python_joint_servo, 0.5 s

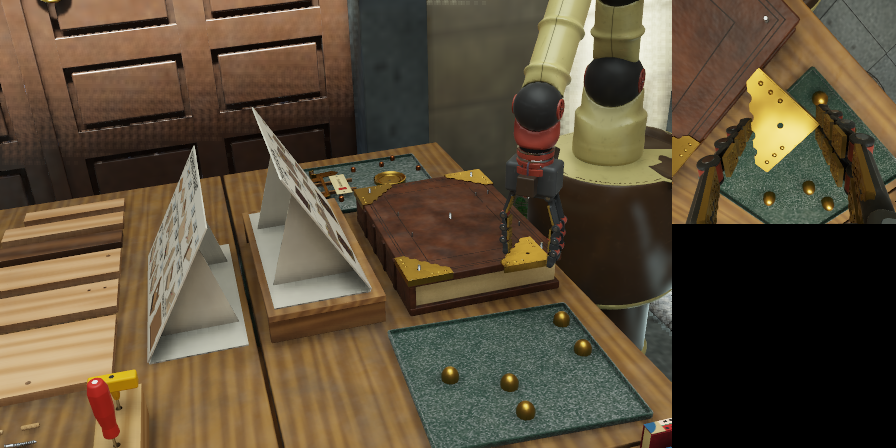R joints -32 7 32 98 0 43 0, 472 280 1008, 1 1 -100, -54 84 0, 75. Torso joints 255. Base. Camera 1263 1250 1720, -34 -82 -46, -91 42 -7
arm.servo_j([-0.563, 0.119, 0.550, 1.706, 0.002, 0.751, -0.004])
arm.gripper.move(0.075)
torso.move(0.255)
base.move(0.000, 0.000, 0.000)

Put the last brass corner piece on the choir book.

arm.servo_j([-0.536, -0.084, 0.614, 1.952, 0.005, 0.657, -0.046])
arm.gripper.move(0.069)
